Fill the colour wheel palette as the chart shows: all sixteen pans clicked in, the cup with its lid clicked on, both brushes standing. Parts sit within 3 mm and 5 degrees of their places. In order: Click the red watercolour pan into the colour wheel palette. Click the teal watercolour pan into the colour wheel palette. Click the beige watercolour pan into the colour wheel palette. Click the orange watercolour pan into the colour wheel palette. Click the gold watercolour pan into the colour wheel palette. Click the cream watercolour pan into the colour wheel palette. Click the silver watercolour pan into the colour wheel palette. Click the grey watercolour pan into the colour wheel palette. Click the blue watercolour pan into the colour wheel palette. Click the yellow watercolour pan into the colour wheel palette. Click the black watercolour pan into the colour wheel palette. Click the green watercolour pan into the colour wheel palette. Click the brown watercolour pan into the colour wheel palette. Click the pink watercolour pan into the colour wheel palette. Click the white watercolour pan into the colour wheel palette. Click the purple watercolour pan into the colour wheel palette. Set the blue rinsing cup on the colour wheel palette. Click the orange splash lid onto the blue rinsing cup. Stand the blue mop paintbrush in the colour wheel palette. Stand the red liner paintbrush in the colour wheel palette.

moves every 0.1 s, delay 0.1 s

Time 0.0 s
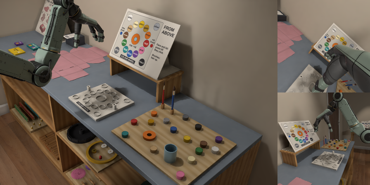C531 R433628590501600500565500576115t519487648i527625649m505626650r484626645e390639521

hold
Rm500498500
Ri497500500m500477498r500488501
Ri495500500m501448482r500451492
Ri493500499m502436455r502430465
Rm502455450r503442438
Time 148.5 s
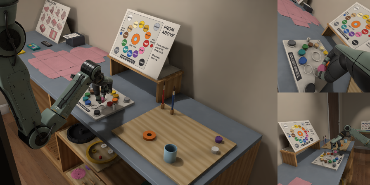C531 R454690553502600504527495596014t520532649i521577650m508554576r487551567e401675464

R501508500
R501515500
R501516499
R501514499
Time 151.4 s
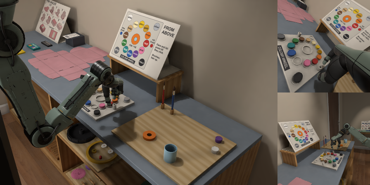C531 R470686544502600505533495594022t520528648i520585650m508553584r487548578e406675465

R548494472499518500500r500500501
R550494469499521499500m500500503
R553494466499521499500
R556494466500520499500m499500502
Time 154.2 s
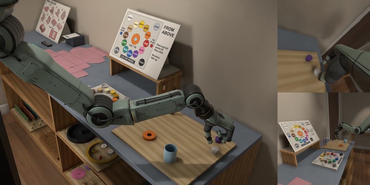C531 R584689476504600500600496508022t519528648i520585650m508553589r487548579e467646462

R500528501
R501522501t500501500i500497499
R501513501t500504500i500494500
R500505500
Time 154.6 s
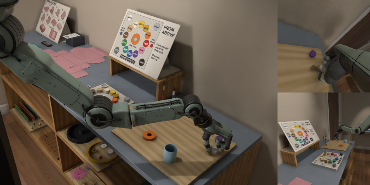C531 R584700476504600500600496508021t520528648i520584650m508553589r487548579e466647462

Rt500504500i500496500
Rt500503500i501495500
Rt500503500
R500498500t499500500i500498500
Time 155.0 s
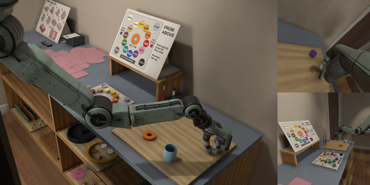C531 R584700476504600500600496508015t520532649i521579651m508553589r487548579e466647462

R499488500t501508498i501492497m500500498r500501499
R499476500t501515496i502485495m500500496r500500497
R499469500t502519495i503482494r500500496
R500470501t502519495m500500496
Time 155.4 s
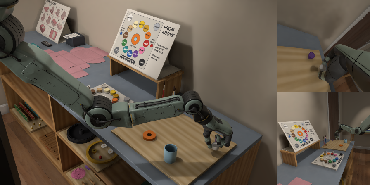C531 R583693476505600500600495508013t519533648i521577650m508553587r487548577e466647462

R501481501t502520495i502482495m500500496r500500497
Rr500500497
Rm500500496r500500497
Rt502519495r500501497
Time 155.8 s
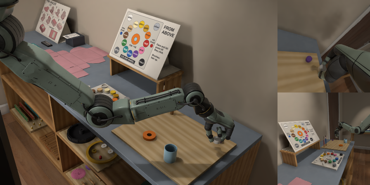C531 R583687477504600500600496508013t519534648i521577650m508553582r487548573e467646462

R498499501t502517496i503483495m500500496r500501497
R493492505500499500500t502516496i502484495m500500497r500501497
R486485512500497500500t502515496i502485495m500500497
R473486526500492500500i502485496m500501497r500501498
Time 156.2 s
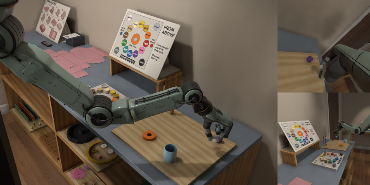C531 R581684478504600500599495509013t520533649i521577650m508553578r487549569e466646462

R460492538500489500500t502514496i502486496r500502499
R453497544499488501500t502515496i502485496r500502499
R451500546500488501500
R452503545500489501500
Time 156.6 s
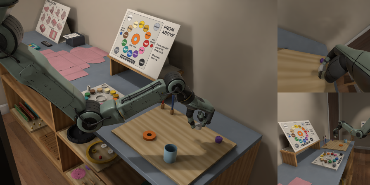C531 R563681495505600500597495525013t520533648i520577650m508554575r487552568e456655467

R454503542500490501500
R455502543500490501500
R454501545501490501500
R454500547501489501500
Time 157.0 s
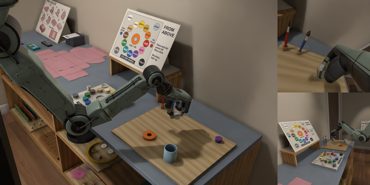C531 R542682513506600501592495540013t520533648i520577650m508554575r487552568e442663471

R454499547500488502500
R454499547500488502500
R454500546500488501500
R455500547501488501500
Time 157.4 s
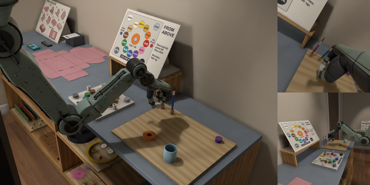C531 R521682534504600501583495555013t520533648i520577650m508554575r487552568e432667476

R455500547501489501500
R455501547500488501500
R455501547500488501500
R455502548501488501500
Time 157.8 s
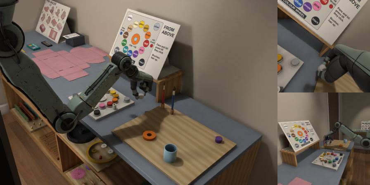C531 R501682554504600502572496569013t520533648i520577650m508554575r487552568e425668480

R454503550501488501500
R454503551501489500500
R454502550501490500500
R456501549501490501500
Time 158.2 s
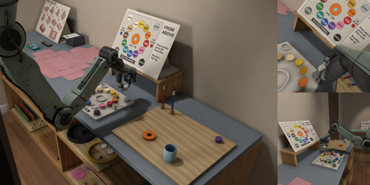C531 R480683575504600503560496580013t520533648i520577650m508554575r487552568e419668486

R457500548501490501500
R457501548501488500500
R457503547501486500500
R462508540501489501500
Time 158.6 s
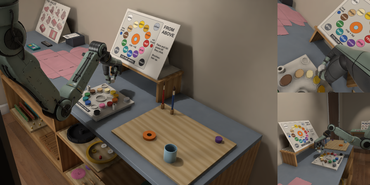C531 R460683596503600503545496589013t520533648i520577650m508554575r487552568e416666495

R471512531501493501500
R483515519501496500500
R494514509501497500500
R499509503
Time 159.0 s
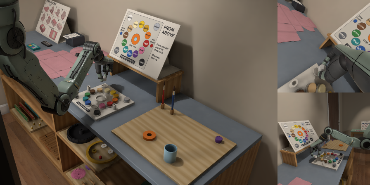C531 R449689608503600503536496593013t520533648i520577650m508554575r487552568e413663501

hold
hold
hold
hold
R501507500
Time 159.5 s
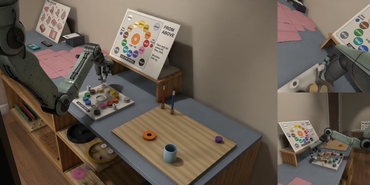C531 R449690608502600504535496594013t520533648i520577650m508554575r487552568e413664501

R500514501
R500515501
R501512500
R501510499
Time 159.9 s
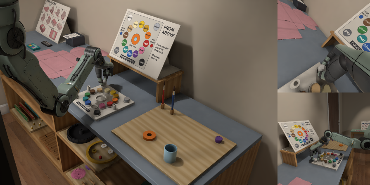C531 R449696609502600504535496594013t520533648i520577650m508554575r487552568e412664500

R500507499
R500507499
R501507499
R500507499
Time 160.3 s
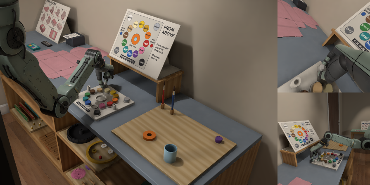C531 R449699608502600504535495594013t520534648i520578650m508554575r487552568e412665499

R499505499
R499506499
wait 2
R500504500t501507498i501492498
R500502500t500499500i500499500
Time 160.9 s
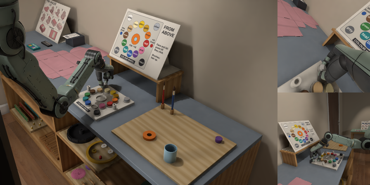C531 R449699608502600504535495594013t519534648i520578650m508554575r487552568e412665499

R500501499i500501500
hold
R500500499t500499500i500501500
R500497500i500501500
R500488501t500496500i499503500
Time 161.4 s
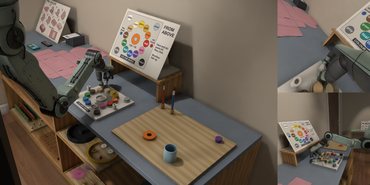C531 R449699608502600504535495594016t519532648i520581650m508554575r487552568e412665499

R501478500t500498500i499501499
R506472493500502500500t500496500i499504499m500499503r500499503
R514472483500505500500t501498501m500499507r500498507
R525478469500509500500i500502500m500500507r500497508
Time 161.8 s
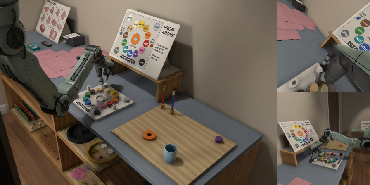C531 R450691607502600504536495593020t519529648i520583650m508554576r487551568e413664500

R534486457499513501500m500500507r500498507
R539493453499513501500m500501504r500499505
R541496453499511500500m500500503
R543497453499510500500m500500503r500500502
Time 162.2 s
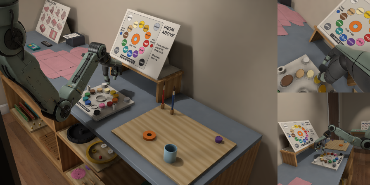C531 R464684591502600504551495586023t520528649i520586650m508553585r487548578e415667493

R545497453499509500500
R545499452499510500500m500500502
R544501451499511499500m500500502
R544501452499511499500
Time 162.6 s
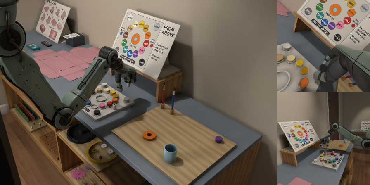C531 R484683570503600503563496577023t520528649i520585650m508553587r487548580e420668485

R545500454499511500500
R545500455500511500500m500500501
R544500455500511499500
R544499455499511499500
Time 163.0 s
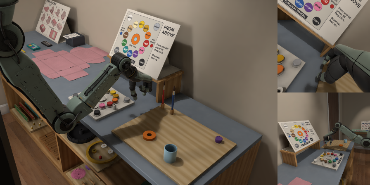C531 R505683550503600503575496566022t520528649i520585650m508553589r487548580e425669479

R545499455499511499500
R546500456499512500500
R548500456499512500500
R550500458499512499500
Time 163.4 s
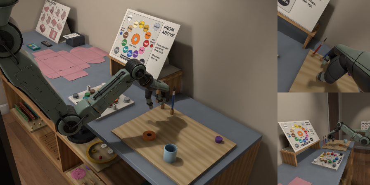C531 R525683530503600502586496552022t520528649i520585650m508553589r487548580e433667475

R552500461500512499500
R554499463500510499500
R554498464499509499500
R555497467499510499500
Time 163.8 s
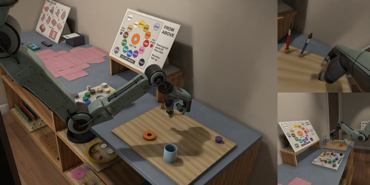C531 R548683513503600502593497537022t520528649i520585650m508553589r487548580e446661472

R555497471500511498500
R553498475500511498500
R550500478499512498500
R545504481499511498500
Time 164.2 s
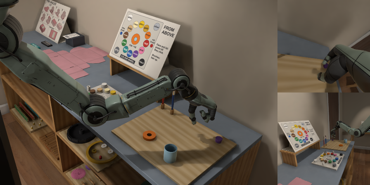C531 R573682500503600501598497522022t520528649i520585650m508553589r487548580e462649470

R538509485500507499500
R529512489500505499500
R517514494
R507512499500502498500
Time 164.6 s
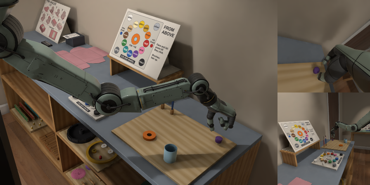C531 R590686492502600500600497509022t520528649i520585650m508553589r487548580e475636470

R501506502
hold
hold
hold
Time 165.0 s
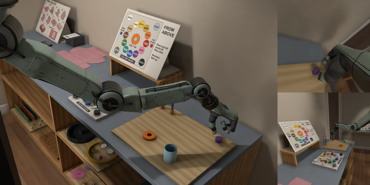C531 R592689492504600500600496508022t520528649i520585650m508553589r487548580e475635470

hold
R500511501
R500521501
R499524501
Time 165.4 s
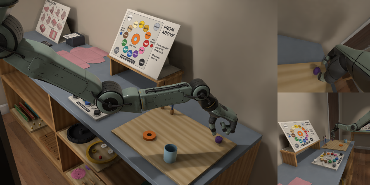C531 R592692492504600500600496508022t520528649i520585650m508553589r487548580e475636470

R500521501t500503499
R499514501t499506499i500496500
Ri500492501
R499501500i500496500
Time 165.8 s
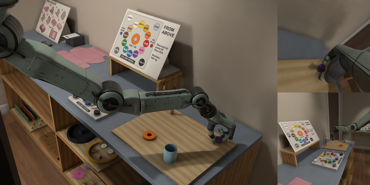C531 R591700493504600500600496508017t519532648i520583650m508553589r487548580e475635470

Rt500503501i500495500
Rt501502500i501494499
R500498500t501508498i502488497m500500497r500500497
R500487500t501513496i502485496m500500496r500500496
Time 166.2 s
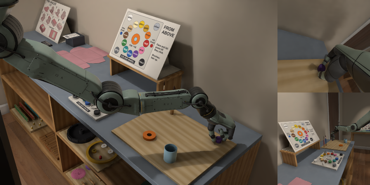C531 R591700493504600500600496508014t519533649i520579650m508553589r487548580e475636470

R500475500i502487496
R500469500t501516496i502485496m500500496r500500497
R499471501t502517496i503484496m500500496r500500497
R499482501t502519495i503482495m500500496r500500497
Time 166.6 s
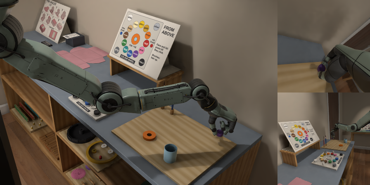C531 R591689493505600500600495508013t519533648i521577650m508553584r487548575e474636470

Ri503481494m500500496r500501497
Rt502517495i502482494m500500496r500501497
R500500500t502516496i502484495r500501497
R499498501t502515496i502485496m500500497r500501497
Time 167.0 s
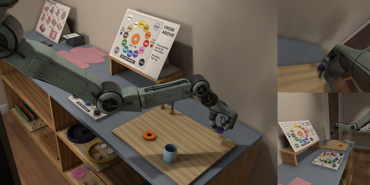C531 R591686493504600500600496508013t519534648i521577650m508553579r487549571e474636470

R491494505499499500500m500501497
R480490509499498500500i502486496r500501498
R469489514500498500500t501514496r500502499
R462491518500498500500
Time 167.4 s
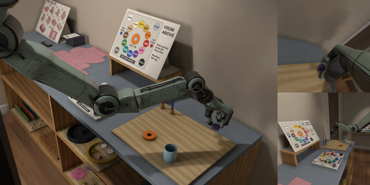C531 R585683496505600500599495509013t520534648i520577650m508554576r487551568e471640471

R456495520500495500500
R449498520500490501500
R445500522500486502500
R442500524500483502500t502515496i502485496
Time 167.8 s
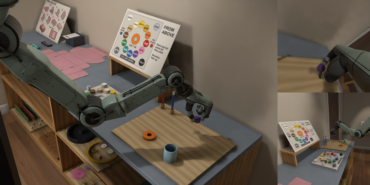C531 R564681504506600500598494520013t519534648i521577650m508554576r487552568e457653472

R440500525500481501500
R439500525500483501500
R439500526500485502500
R438502527500486502500
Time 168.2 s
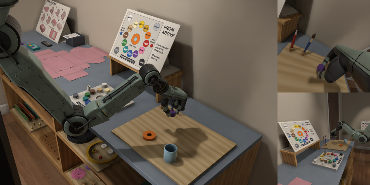C531 R537681515506600501590494544013t519534648i521577650m508554576r487552568e440664471

R439503527500488502500
R439504528500488502500
R440503527501488501500
R440502526501487501500t502514496i502486496
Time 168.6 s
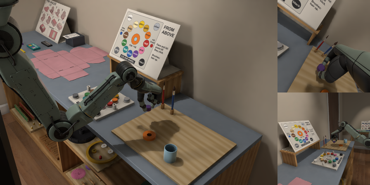C531 R510682526505600502580495560013t519534648i521577650m508554576r487552568e424670470

R440501525500486502500
R440500526500485502500
R441500527500482501500
R443502528500479501500
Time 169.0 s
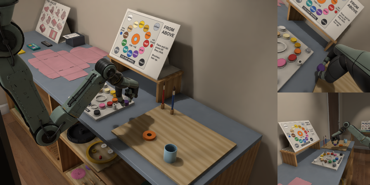C531 R483682537504600503565495576013t520534648i521577650m508554576r487552568e410674467

R444504528500481501500
R443506527501488502500
R446508525501494502500
R452511521501497501500
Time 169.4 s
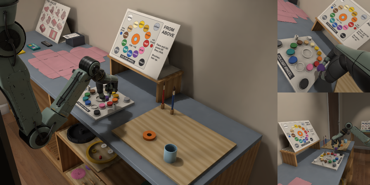C531 R458684548503600503546496589013t520534648i521577650m508554576r487552568e402675464

R464512516501498501500
R478514509501498501500
R490512505
R497506502500499501500
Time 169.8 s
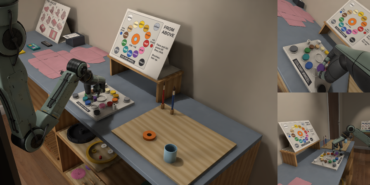C531 R444690554503600504544496590013t520534648i521577650m508554576r487552568e397676459

hold
hold
hold
hold
R500507498
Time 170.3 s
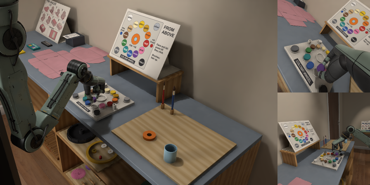C531 R444690554502600503543496590012t520534648i521577650m508554576r487552568e396676459

R501513497
R501514497
R500513498
R500511500
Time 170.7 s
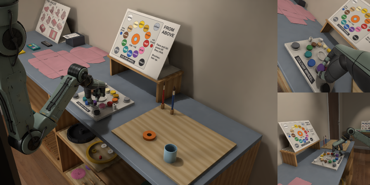C531 R444695553502600503543496590012t520534648i521577650m508554576r487552568e395676456

R500507500
R500506500
R500506500
R500505500
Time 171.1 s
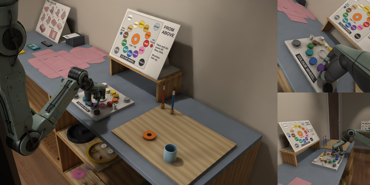C531 R444699553502600503543496590013t520534648i521577650m508554576r487552568e394676454

R499506499t501516496i502485496
R499506499500500500500t501517496i502484496
Rt502518495i503483495
Rt502517496
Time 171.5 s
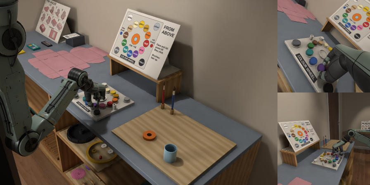C531 R444699553502600504543495590012t519534648i521577650m508554576r487552568e393675454

Rt502516496i503483495
Rt501512497i502488497
R499504500t500504499i500496499
R499502500t500499500i500501500
R500501500
Rt500499500
R500499500i500501500
